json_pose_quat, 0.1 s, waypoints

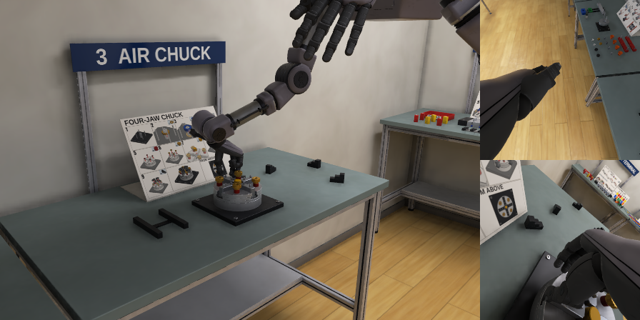R 348 -311 937, 1 0 -100, -95 -31 -1, 32, tips 16 23 124, 23 71 125, 5 70 125, -11 40 66, -27 38 59. L 447 331 1402, -6 -50 -87, -78 -52 35, 29, tips 55 -104 74, 30 -143 97, 5 -154 102, -20 -144 98, -44 -120 88. Base. Camera 879 924 1410, -40 -86 -30, -91 42 1
{"right": {"position": [0.348, -0.311, 0.937], "rotation": [0.004, -0.809, 0.588, -0.002], "gripper": 0.032, "thumb": [0.016, 0.023, 0.124], "index": [0.023, 0.071, 0.125], "middle": [0.005, 0.070, 0.125], "ring": [-0.011, 0.040, 0.066], "little": [-0.027, 0.038, 0.059]}, "left": {"position": [0.447, 0.331, 1.402], "rotation": [0.244, 0.869, -0.423, 0.086], "gripper": 0.029, "thumb": [0.055, -0.104, 0.074], "index": [0.030, -0.143, 0.097], "middle": [0.005, -0.154, 0.102], "ring": [-0.020, -0.144, 0.098], "little": [-0.044, -0.120, 0.088]}, "base": [0.000, 0.000, 0.000]}

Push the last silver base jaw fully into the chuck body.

{"right": {"position": [0.348, -0.309, 0.937], "rotation": [0.000, -0.809, 0.588, 0.002], "thumb": [0.014, 0.023, 0.124], "index": [0.023, 0.070, 0.126], "ring": [-0.011, 0.040, 0.065]}, "left": {"position": [0.447, 0.330, 1.402], "rotation": [0.247, 0.869, -0.420, 0.088], "gripper": 0.028, "index": [0.031, -0.143, 0.097], "middle": [0.005, -0.153, 0.102], "little": [-0.044, -0.122, 0.085]}}
